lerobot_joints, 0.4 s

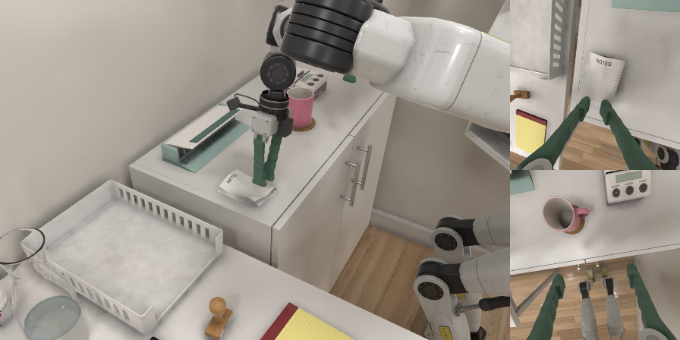R joints 166 7 -110 104 -66 34 -173, 511 -44 983, 0 0 -100, 0 -100 0, 124. L joints 154 38 -124 108 -79 11 -26, 566 372 860, 0 21 -98, 0 -98 -21, 21. Torso joints 290. Camera 170 1057 1469, 42 -68 -60, -85 -52 0
{"right_j1.pos": 165.8, "right_j2.pos": 7.3, "right_j3.pos": -109.8, "right_j4.pos": 104.3, "right_j5.pos": -66.1, "right_j6.pos": 34.4, "right_j7.pos": -172.6, "right_grip.pos": 100, "left_j1.pos": 154.5, "left_j2.pos": 38.2, "left_j3.pos": -124.4, "left_j4.pos": 108.1, "left_j5.pos": -79.0, "left_j6.pos": 10.6, "left_j7.pos": -26.0, "left_grip.pos": 17, "t1.pos": 290.4}

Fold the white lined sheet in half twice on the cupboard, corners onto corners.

{"right_j1.pos": 165.8, "right_j2.pos": 7.2, "right_j3.pos": -109.7, "right_j4.pos": 104.3, "right_j5.pos": -66.1, "right_j6.pos": 34.4, "right_j7.pos": -172.4, "right_grip.pos": 100, "left_j1.pos": 157.0, "left_j2.pos": 22.6, "left_j3.pos": -129.7, "left_j4.pos": 104.1, "left_j5.pos": -79.8, "left_j6.pos": 14.7, "left_j7.pos": -19.2, "left_grip.pos": 25, "t1.pos": 290.4}
